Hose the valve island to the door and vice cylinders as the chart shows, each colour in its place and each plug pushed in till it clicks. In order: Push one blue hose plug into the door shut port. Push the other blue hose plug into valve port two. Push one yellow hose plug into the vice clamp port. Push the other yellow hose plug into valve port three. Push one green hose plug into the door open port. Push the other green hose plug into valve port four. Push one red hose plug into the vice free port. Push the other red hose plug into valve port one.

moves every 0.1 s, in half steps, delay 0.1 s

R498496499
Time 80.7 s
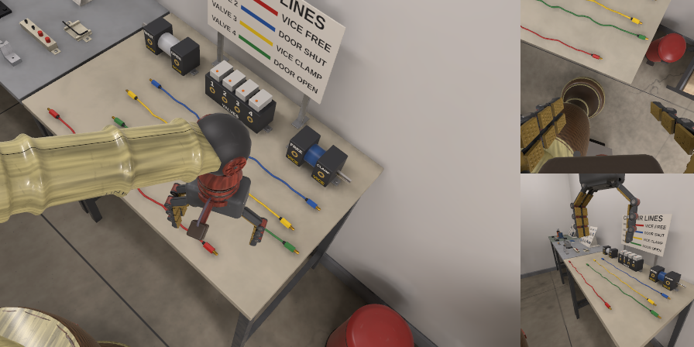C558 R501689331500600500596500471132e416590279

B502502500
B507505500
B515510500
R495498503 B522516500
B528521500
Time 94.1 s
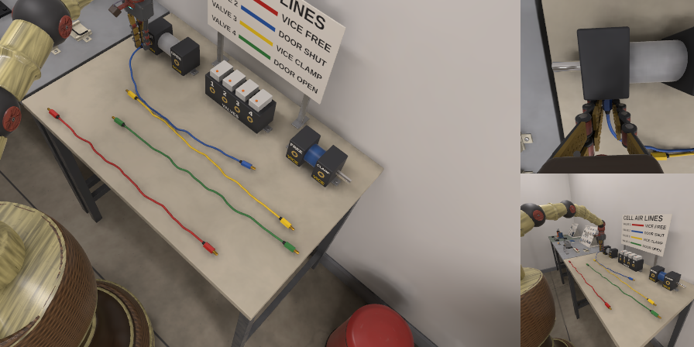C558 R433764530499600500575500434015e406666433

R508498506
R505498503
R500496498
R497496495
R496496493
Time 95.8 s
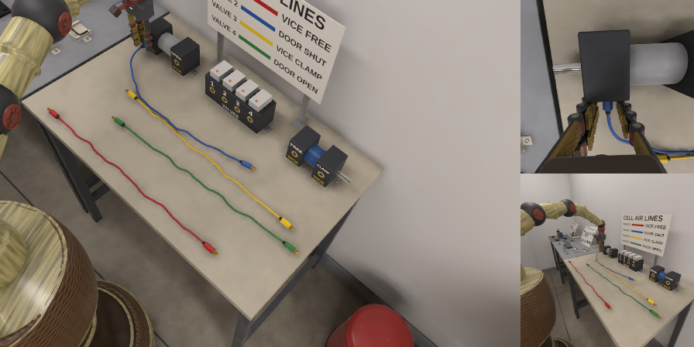C558 R433764530500600501575501434030e406663432

R501496496
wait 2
R495482489
R488466478
R490446461500506500500
R500438442500512500500
R528452427500522500500
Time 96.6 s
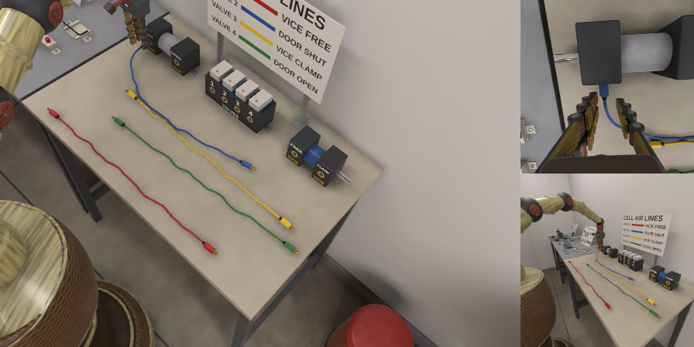C558 R431756524501600501573500432030e404654428

R556474416499528502500
R572492414499530502500
R577496417498532500500
R574498416498532500500
R572498416498530500500
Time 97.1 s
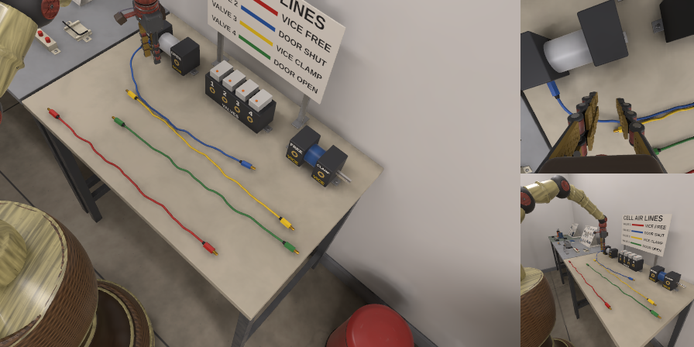C558 R449752500500600501550501413030e412635412

R572496416498530500500
R574496416498532500500
R575498418498532499500
R573498418498530499500
R572498416500530500500
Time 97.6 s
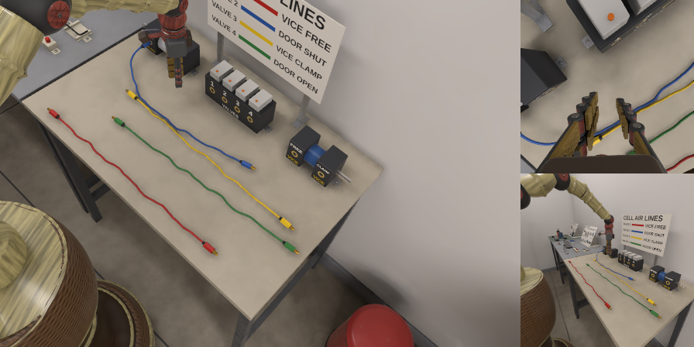C558 R467752481500600501525501403030e420630403

R572496416500532500500
R572498416498532499500
R570500417498530499500
R571498419498530499500
R573496418498530500500
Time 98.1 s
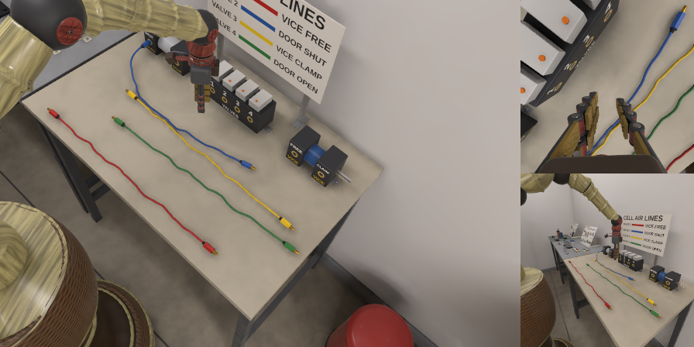C558 R489753456500600501493501400030e431626390

R573498418500530500500
R571498419500532498500
R568502417498532499500
R569506419498530499500
R562516427500528498500
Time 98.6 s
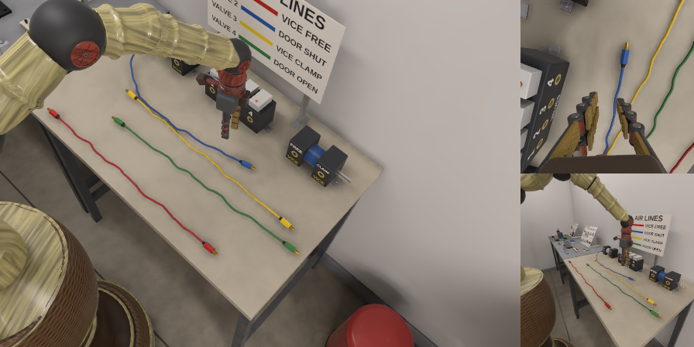C558 R507754436499600500467500406030e439626382

R552522436500524498500
R534520453498516500500
R520514471
R507506486500502498500
hold
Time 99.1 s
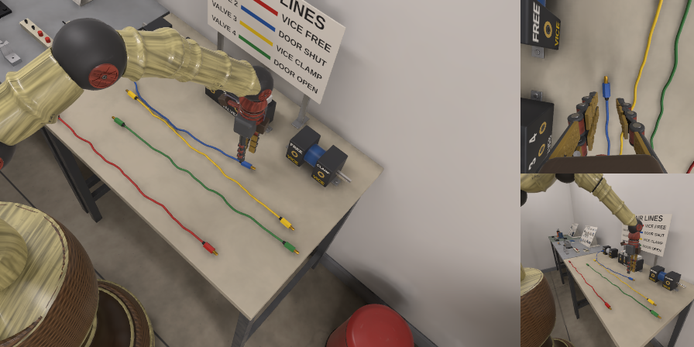C558 R519759423499600500453499412030e447630376

R498494499
hold
hold
hold
R496496501
R494496501
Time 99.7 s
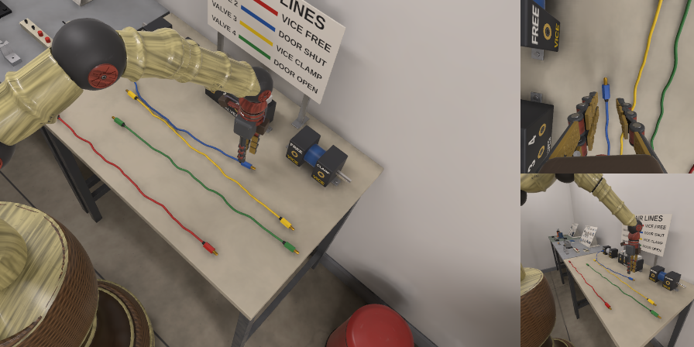C558 R519759423500600500453500412030e447630376

hold
hold
hold
R500514500
R500534500
R498548500
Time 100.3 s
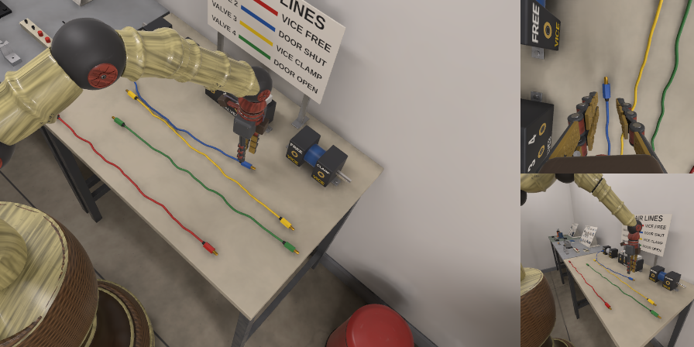C558 R519762424500600500453500412030e448632377

R500548500
R498540499
R498524499
R498510499
hold
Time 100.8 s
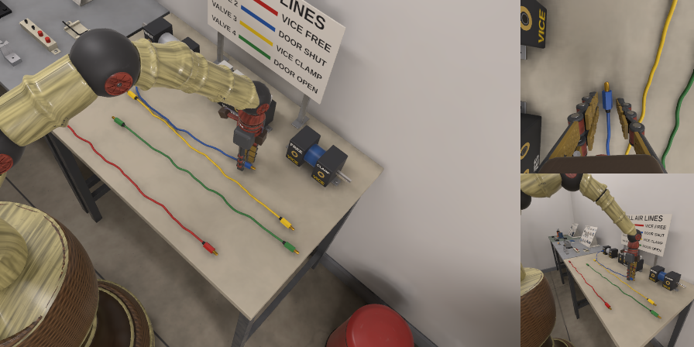C558 R519773424499600500453500412030e451637379

hold
hold
R498496499500500500470
hold
hold
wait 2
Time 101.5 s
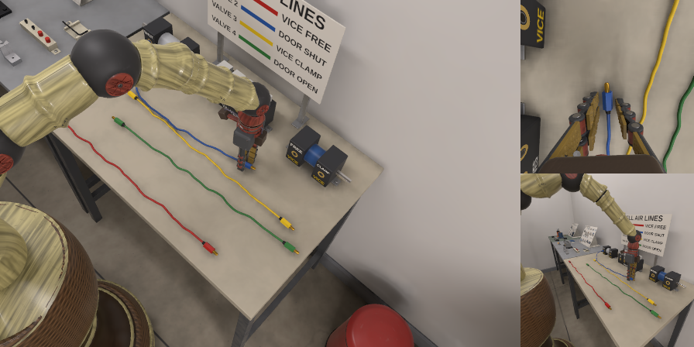C558 R519773424499600500453500412021e451637379

hold
hold
hold
hold
hold
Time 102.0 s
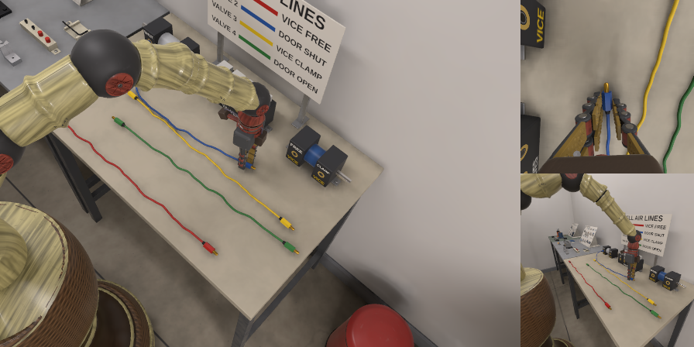C558 R519773424499600500453500412015e451637379

R498488499
R498472499
R496456501500490498500
R493444504500474500500
R485442514500464500500
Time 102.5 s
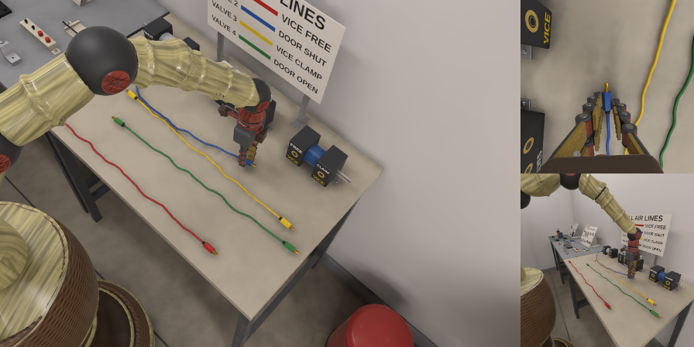C558 R519768424500600500456500410015e450635378

R479446524500462500500
R471460532500462500500
R464474540500462502500
R459486543500462502500
R460492545500462500500
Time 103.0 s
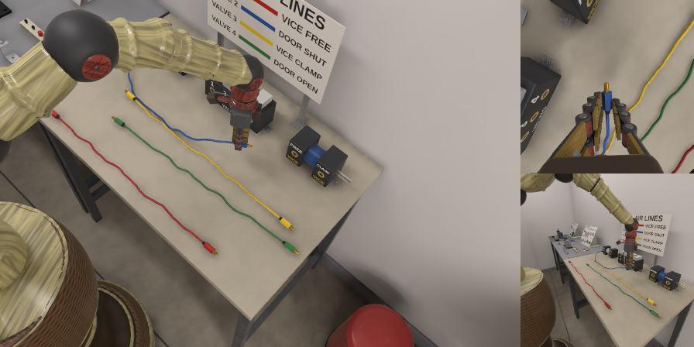C558 R512757433500600500493500400015e442628380

R458496545500460500500
R457496543500460500500
R457496543500462500500
R458496545502462501500
R460498545502462501500
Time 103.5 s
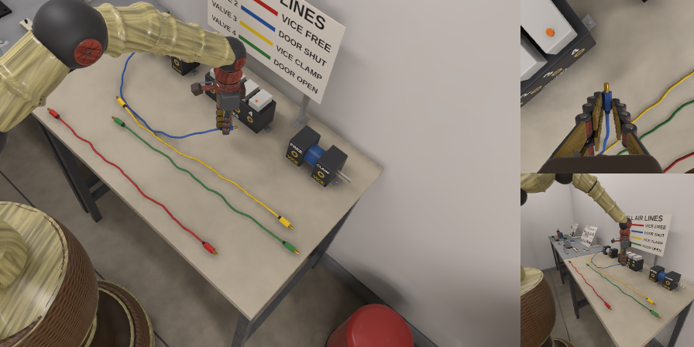C558 R502756444500600499526499403015e438628385

R462500546500462500500
R462506546500462500500
R466514547500462500500
R476522547502462500500
R491526547502462500500
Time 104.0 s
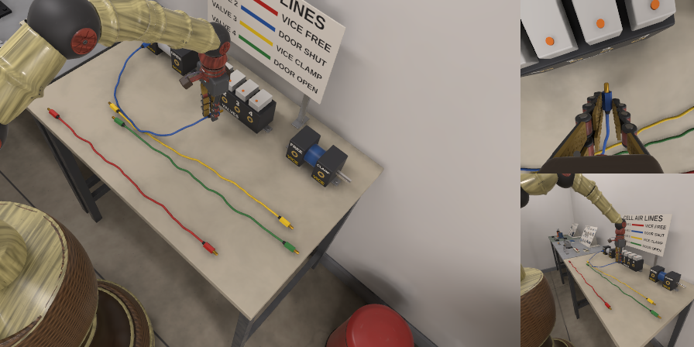C558 R492759458500600499561499421015e434632394

R504522540502470501500
R512512532502484500500
R511500520
R504496507
R498496499500500500500
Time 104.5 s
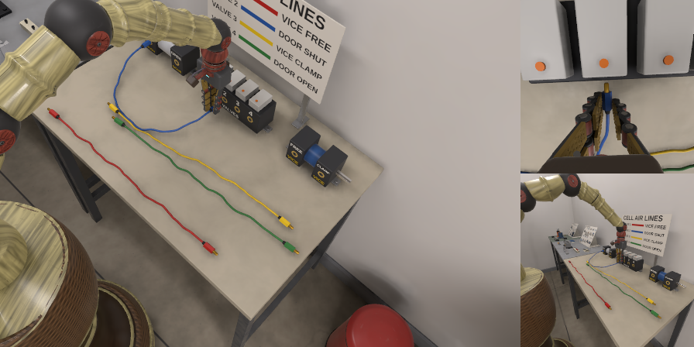C558 R494764467500600500575500433015e436639399

hold
R498496499
hold
R500496502
R506496507500498500500
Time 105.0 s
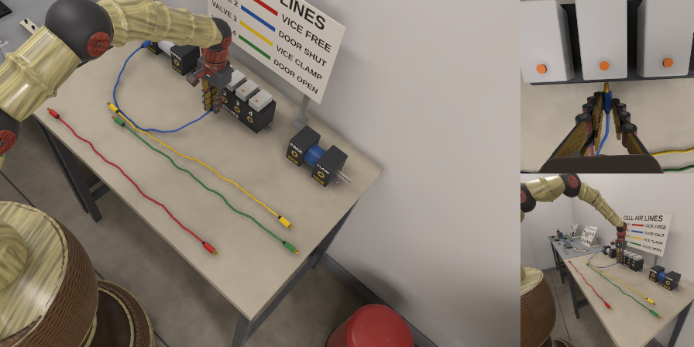C558 R494764467500600500575500433015e436639399

R508496508
R506496507
R504496507
R504494507
R506494507
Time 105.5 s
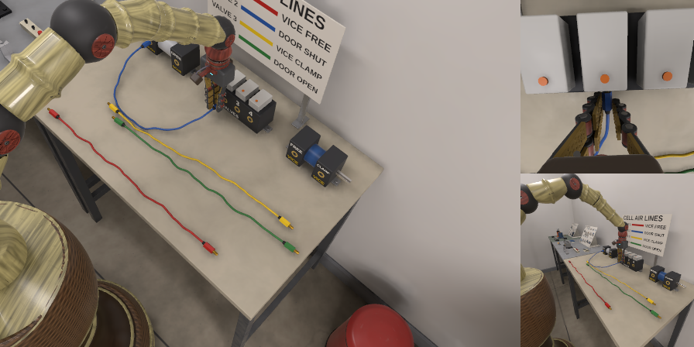C558 R496764469499600499575500434015e437641401

hold
R500498502
hold
R500498502
R503498505
R507498511
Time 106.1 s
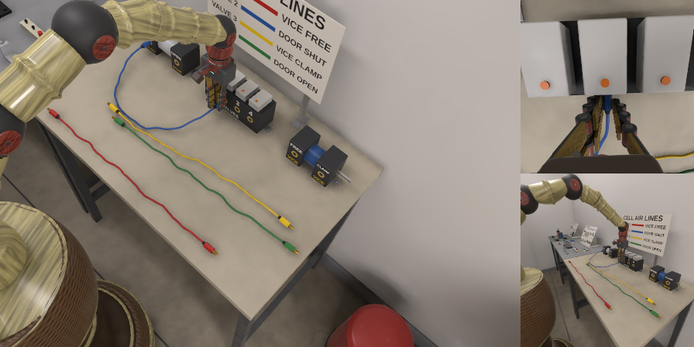C558 R496764470499600499575500434015e438642401

R512498514
R512498516
R514498517
hold
R506498509
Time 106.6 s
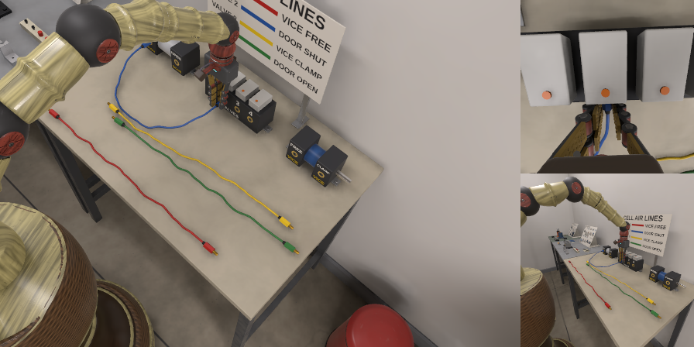C558 R498764472499600499575500434015e439645403

R503498505
R500498500
R495498495
hold
R495498495
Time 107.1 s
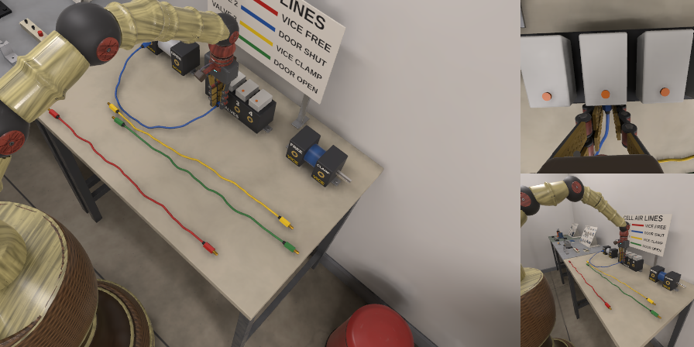C558 R498764472500600500575500434015e439644402

hold
hold
R495496497500500500515
R498496499
hold
hold
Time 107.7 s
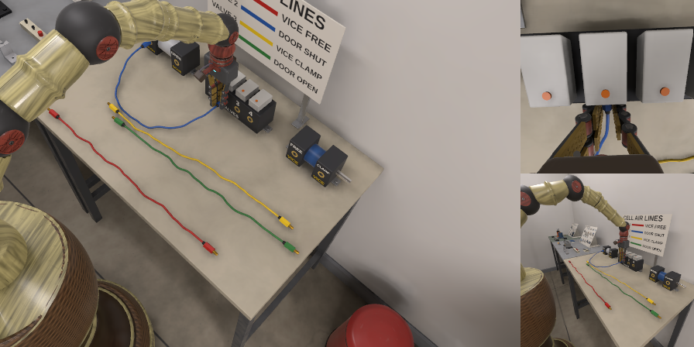C558 R498764472500600500575500434015e439643402

hold
R498496500
hold
hold
hold
R492484492
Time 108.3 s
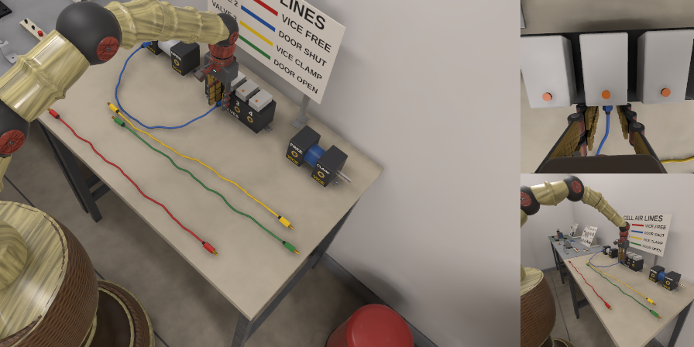C558 R498764472500600500575500434030e439644402

R486468483
R484450467500506500500
R484446452500514500500
R502454440500524500500
R518468430498532500500
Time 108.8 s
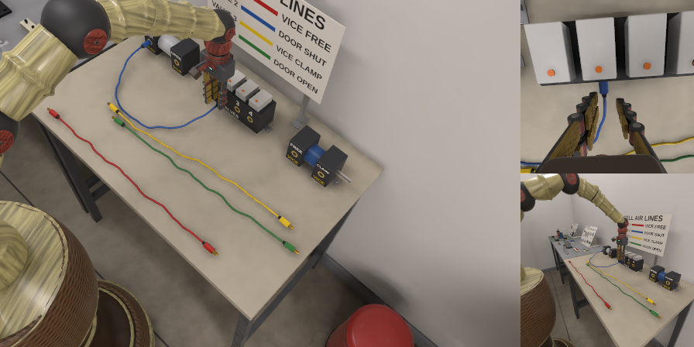C558 R495756466500600500572500430030e435634396

R533484426498536500500
R540494428500536500500
R540498428500536500500
R540496428498536500500
R542496428498536500500
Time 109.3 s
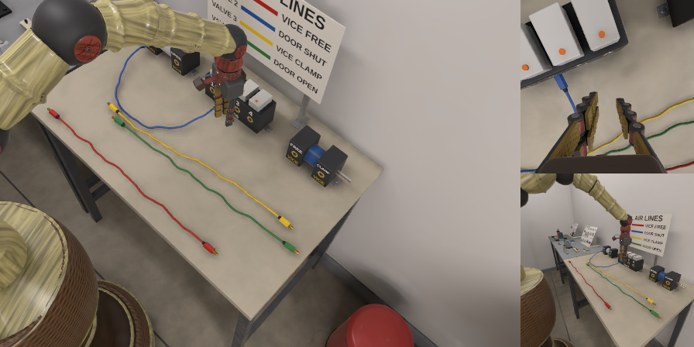C558 R505752445500600500543501410030e439628384

R543498430500536500500
R543498430500536498500
R540498428498536499500
R540496428498536500500
R540496428500536500500
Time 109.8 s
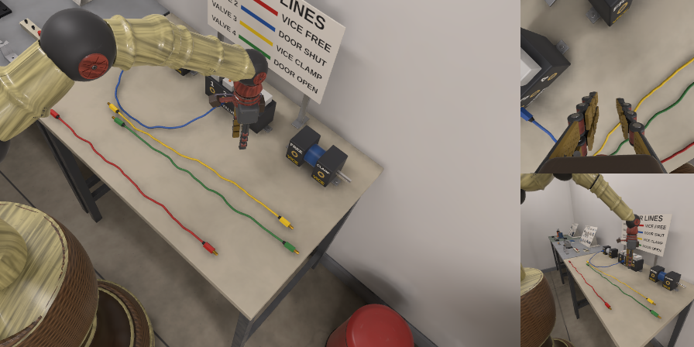C558 R516752428500600500514500401030e444627377

R542498428500536498500
R542498428500536498500
R542498428498536500500
R542498428498536500500
R540498428500536498500
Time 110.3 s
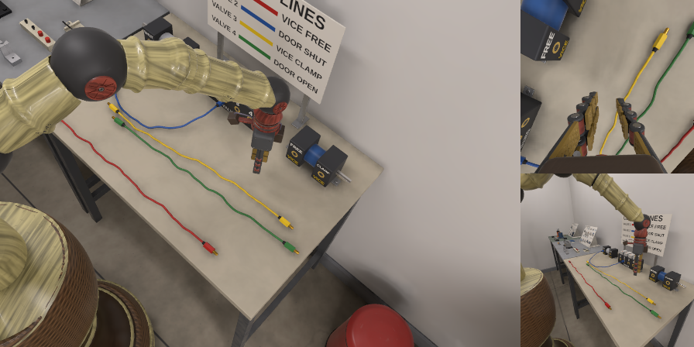C558 R530753407499600500476500403030e451628366

R541498430500536498500
R540502428500536498500
R538510429498536499500
R535516434498534500500
R533518440500532500500
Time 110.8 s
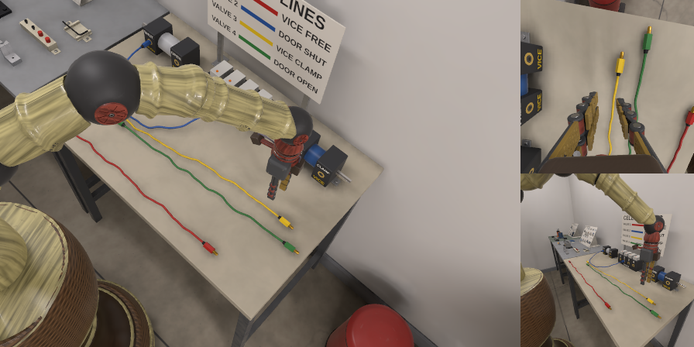C558 R541755388499600500445500417030e458631357

R524518453500522498500
R513512468
R504504484500502498500
R499498494
hold
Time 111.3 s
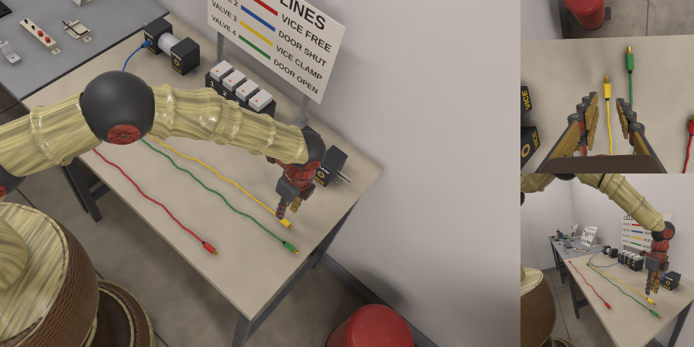C558 R546759379500600500434500425030e461634354

hold
R498516500
R500534500
R500548500
R502546500
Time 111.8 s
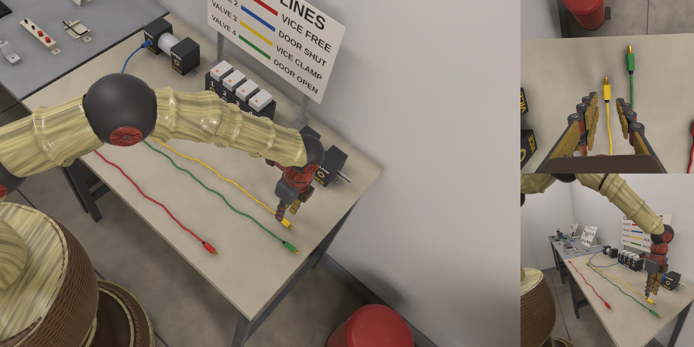C558 R546763379500600500434500425030e462636354

R496540499
R496526499
R495510497
Re514506505
hold
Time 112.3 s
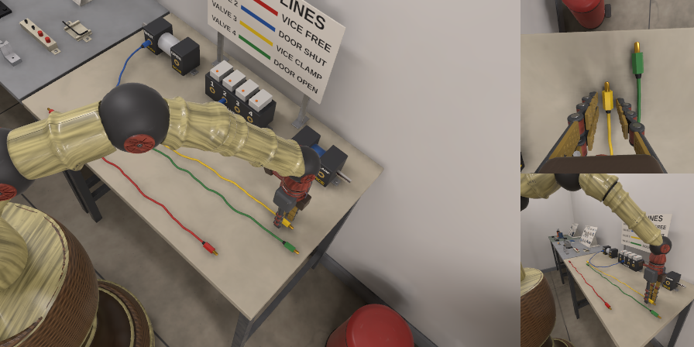C558 R547773379500600500434500425030e465641355

hold
R500496500500500500470
hold
hold
hold
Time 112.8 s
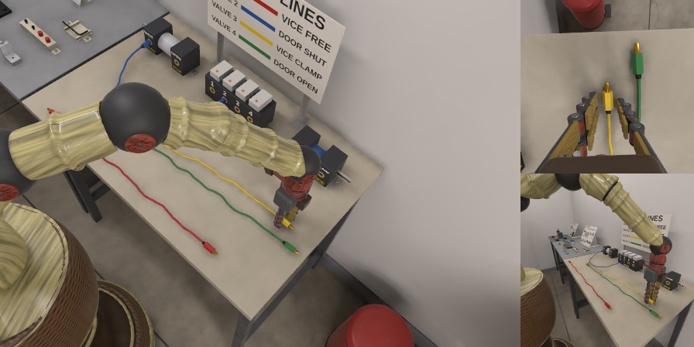C558 R547773379500600500434500425030e466641355

hold
hold
hold
hold
hold
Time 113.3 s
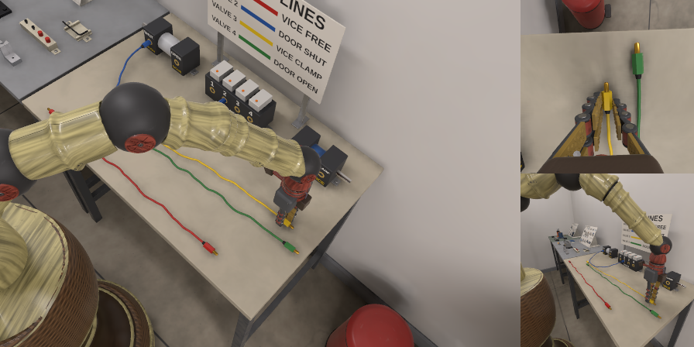C558 R547773379500600500434500425016e466641355

hold
R498494499
R498482499
R498468499500496500500
R498462499500484500500
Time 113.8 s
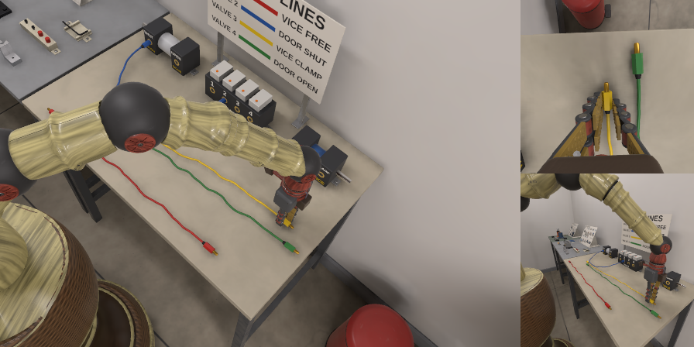C558 R547771379500600500434500424015e465640355

R498466500500470500500
R501470504500464500500
R504472507500464500500
R507476511500464500500
R510480514500462500500
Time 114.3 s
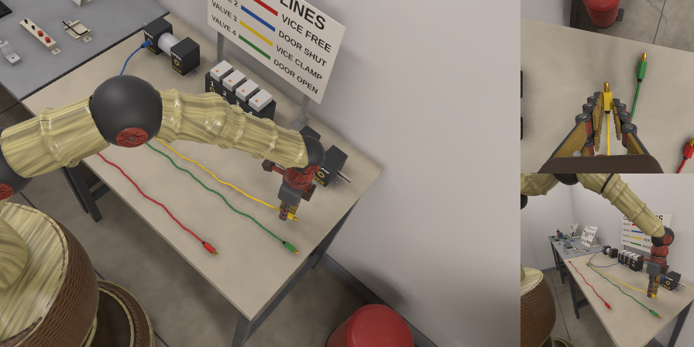C558 R547764380500600500455500411015e463637355

R513486518500462500500
R513492519500464500500
R515496521502464500500
R515498521502462500500
R513498521502462500500
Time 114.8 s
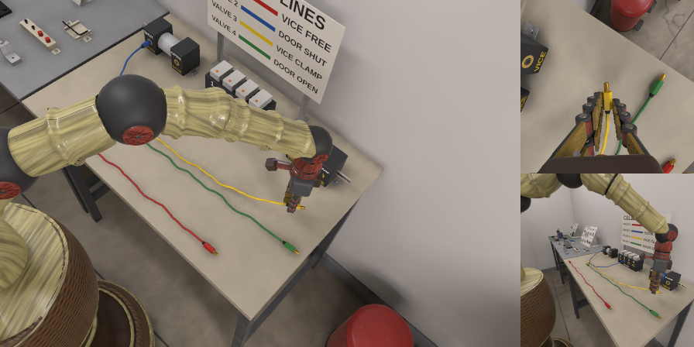C558 R552762386499600500492500400015e466641358

R513498521500464498500
R513498519500464498500
R513498519500462500500
R515498519502462500500
R515498519502464500500
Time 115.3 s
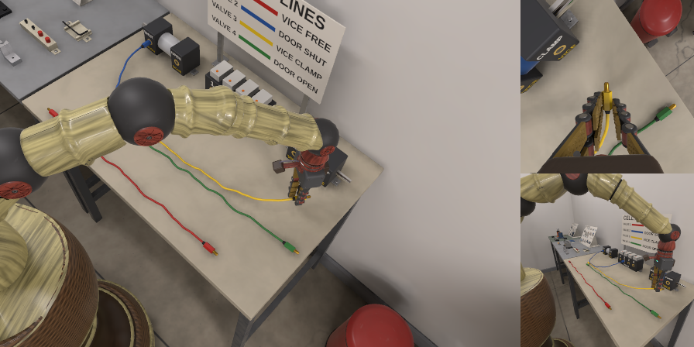C558 R556762392500600500528500404015e468646361

R513498519500464500500
R513498521500462498500
R513500521500462498500
R515498521501464498500
R515498519502464500500
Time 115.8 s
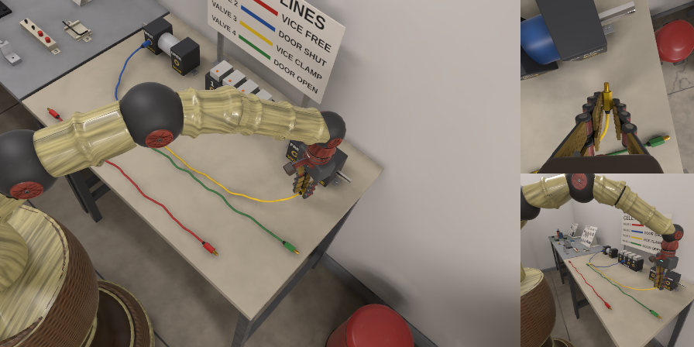C558 R561763398500600500559500419015e471652365

R515498519500466500500
R515500519500478500500
R515500519500490498500
R507500511
hold
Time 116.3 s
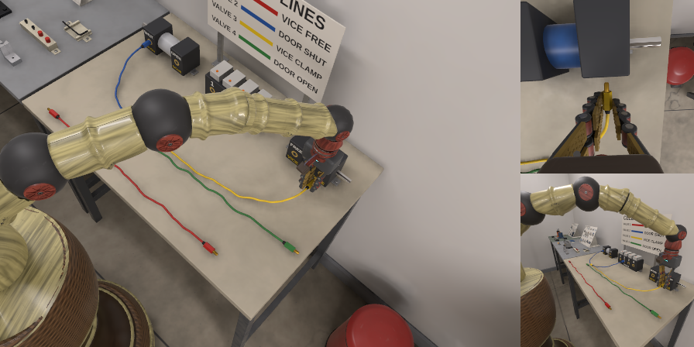C558 R566764403500600500574500433015e473658367

R498494499502500500500
hold
hold
R502496501
R506494507500498500500
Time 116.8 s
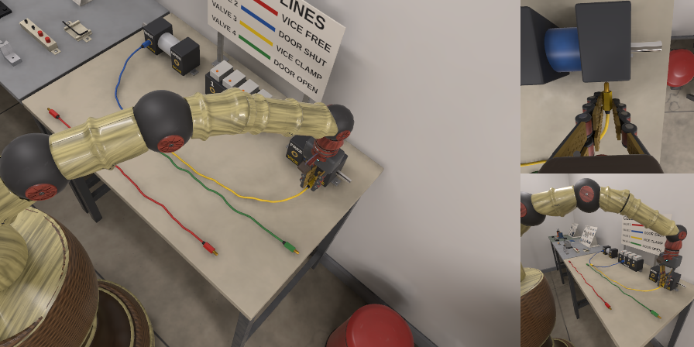C558 R566764403500600500575500433015e474658367

R506494507
R503498505
R506496507
R504496507
R503496505
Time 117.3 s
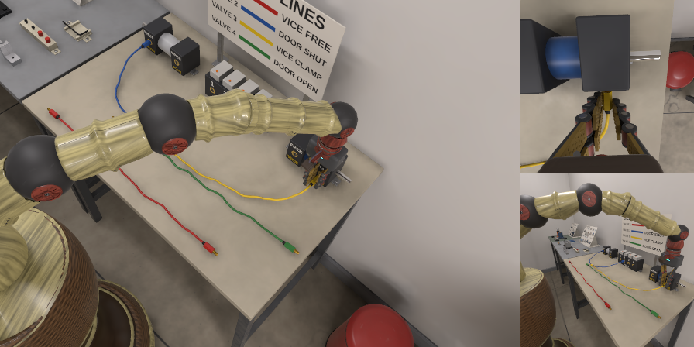C558 R568764405500600500575500434015e475662368

hold
hold
hold
R503496505
R509496510
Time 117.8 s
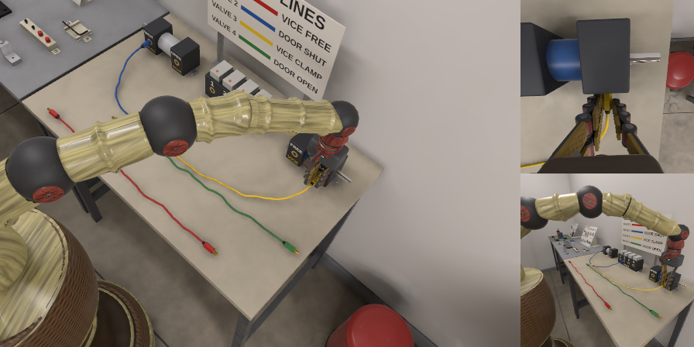C558 R569764406499600500575500434015e476663369

R512498516
R512498516
R512498516
R509498512
R506498507
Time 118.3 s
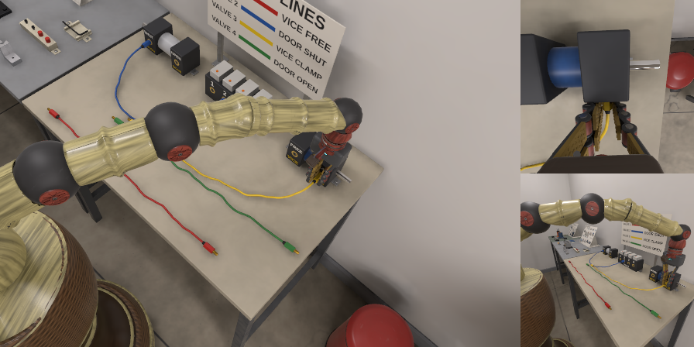C558 R570764408498600499575500434015e477669370

R503498503
R498496499
R495496495
R493496496
hold
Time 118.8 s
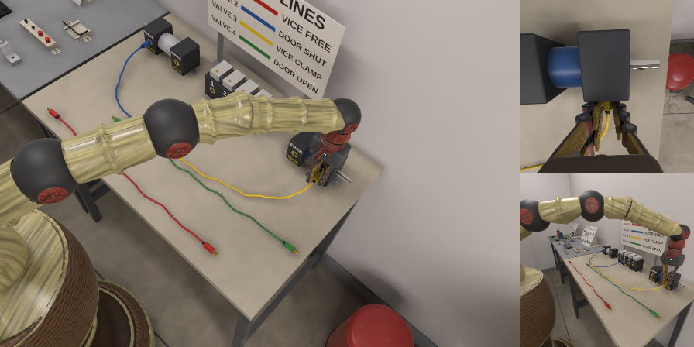C558 R570764408500600500575500434015e477667370

hold
R496496499500498500515
R498496500
R498496500500500500500
hold
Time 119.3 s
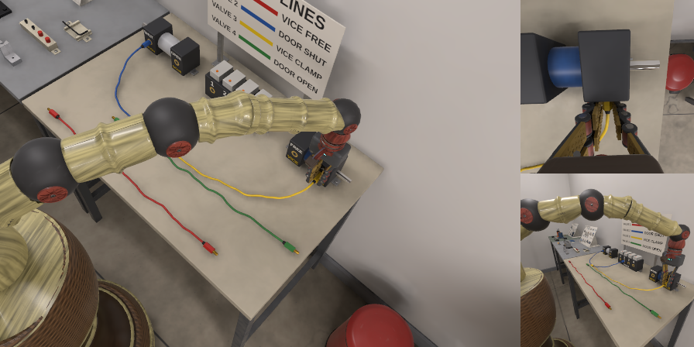C558 R570764408500600500576500434018e476666370

hold
hold
hold
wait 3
R495494497
hold
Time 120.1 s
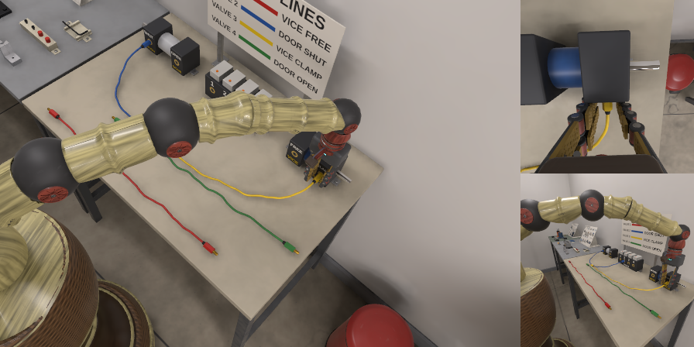C558 R570764408500600500575500434030e476666370

hold
hold
R489482490500500500495
R479466482500498500500
R460446479500492500500
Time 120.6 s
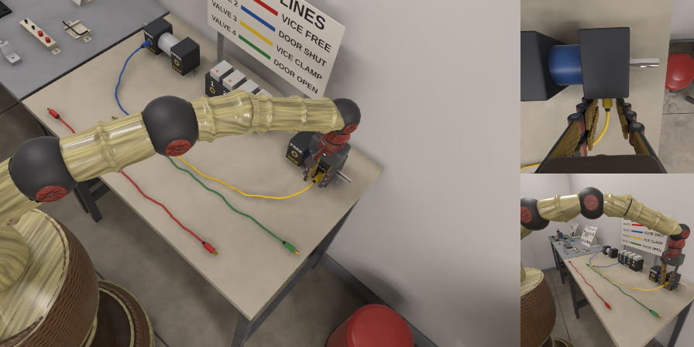C558 R570762407500600500576500434030e476664369

R436440483500484500500
R414450502500474500500
R399472523500466502500
R394492536499464502500
R395498542499462502500
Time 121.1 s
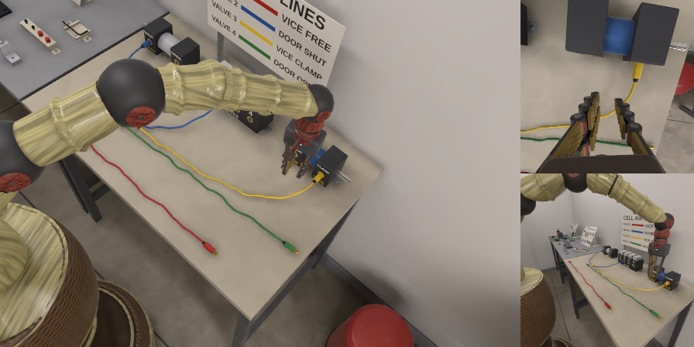C558 R546752408501600500589499455025e460637368

R393498543499462502500
R393496541500462502500
R392494539500464502500
R395496540500464502500
R395498542500462502500
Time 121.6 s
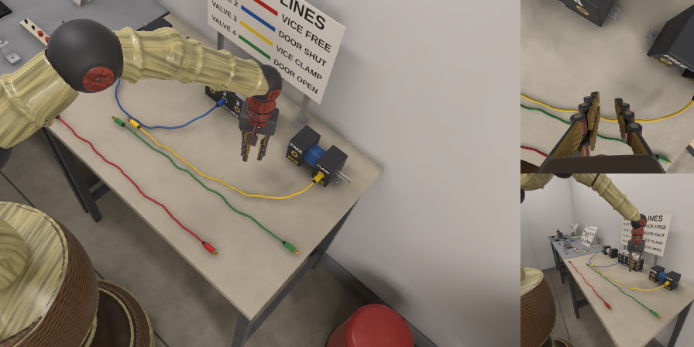C558 R518752420501600500599499489025e444625373

R395498542500462502500
R395496540500464502500
R393496541500464502500
R393498541500462502500
R395498540500462502500
